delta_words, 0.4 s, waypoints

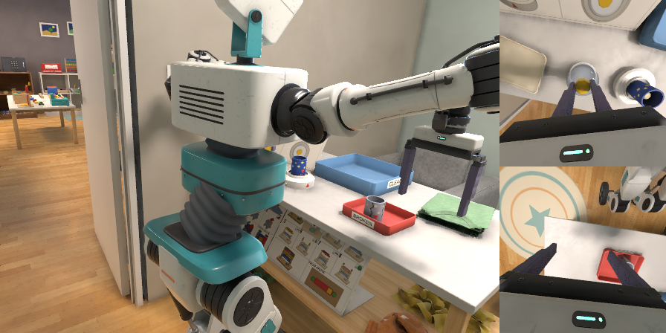R 448 297 711, 0 100 0, -59 0 80, 128. L 98 354 1333, 0 100 0, 85 0 -52, 36. Base. Camera 460, 2 32 95, 100 -5 0

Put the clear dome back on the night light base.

R right 0 L right 4 up 76 near 6 ccw 3 close 36 B500500500
